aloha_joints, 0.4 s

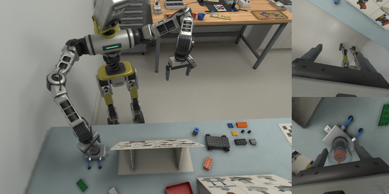R joints 91 23 -118 49 -70 71 160, 591 -241 77, 0 0 -100, 66 -75 0, 82. L joints -39 132 49 91 121 -92 31, 446 300 344, 0 0 -100, 0 -100 0, 110. Torso joints 484. Base. Camera 1018 -55 958, -61 18 -77, 30 95 -1
[-0.672, 2.299, 0.861, 1.588, 2.119, -1.599, 0.544, 1.00, 1.595, 0.408, -2.061, 0.851, -1.221, 1.234, 2.791, 0.75, 0.484, 0.000, 0.000, 0.000]

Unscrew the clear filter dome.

[-0.672, 2.299, 0.861, 1.587, 2.119, -1.599, 0.544, 1.00, 1.594, 0.408, -2.061, 0.851, -1.221, 1.233, 2.791, 0.42, 0.484, 0.000, 0.000, 0.000]
